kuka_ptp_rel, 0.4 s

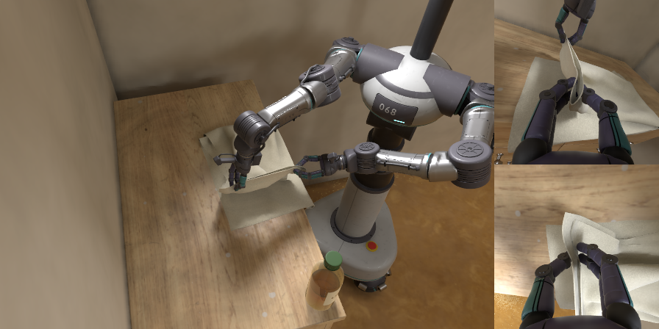R joints 111 -9 -55 38 -126 73 -73, 507 -245 964, 26 -9 -96, -62 -78 -9, 0, tips 0 -6 97, 8 6 97, -8 5 97. L joints 98 10 68 102 -10 36 39, 384 -140 959, 57 -80 -18, -76 -60 26, 0, tips 0 5 97, 8 -5 99, -8 -3 97. Torso joints 265. Camera 1003 78 1790, -54 -32 -78, -51 86 0

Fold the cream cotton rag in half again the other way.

R: PTP_REL {A1 4.00, A2 -2.37, A3 -0.45, A4 7.16, A5 -0.11, A6 -1.29, A7 -3.76}
R: SET_thumb({thumb_x 0.0, thumb_y 24.3, thumb_z -22.9})
R: SET_index({index_x 0.0, index_y -20.7, index_z -14.7})
R: SET_middle({middle_x 0.0, middle_y -19.4, middle_z -15.1})
L: PTP_REL {A1 2.49, A2 -1.48, A3 1.03, A4 0.33, A5 1.92, A6 -0.24, A7 -0.20}
